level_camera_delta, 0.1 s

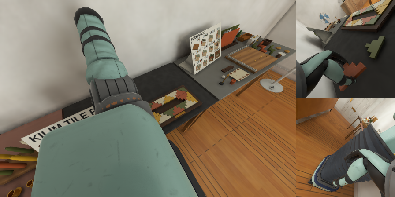R 308 570 -191, 0 100 0, -98 0 -20, 65, tips 13 1 105, 18 78 105, 3 78 105. L -209 570 502, -1 100 0, -94 -1 -33, 47, tips 13 -9 105, 17 -68 105, 3 -68 105. Base. Head 66 54. Camera 634, -4 82 57, 100 5 0

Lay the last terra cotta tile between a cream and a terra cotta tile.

R500500500500500500499t500500500i500500500m500500500 L553499491500530500485t502466491i500521495m501513497 B500500500
